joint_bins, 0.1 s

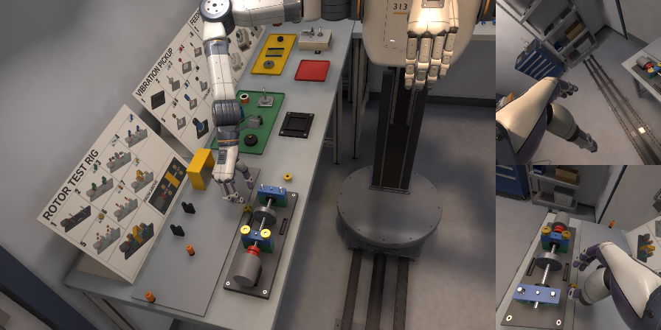R joints 99 75 -123 99 73 -25 57, 571 -389 94, 9 37 -92, 97 -23 -1, 39, tips 15 20 124, 24 74 126, 7 74 125, -10 40 66, -21 39 59. L joints 108 11 -59 91 69 -116 70, 508 -7 487, 0 0 -100, -100 0 0, 96, tips 15 12 123, 21 -106 124, 4 -106 125, -13 -107 122, -28 -104 102. Torso joints 743. Base. Camera 1190 -36 948, -61 -32 -73, -30 94 -16

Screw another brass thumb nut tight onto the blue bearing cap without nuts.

120 128 135 119 174 131 73 103 128 128 128 128 128 128 128 128 128 128 128 128 128 128 128 128 128 128 128 128 128 128 255 128 128 128 128 128 128 128 128 128 128 128 128 128 128 128 128 128 128 128
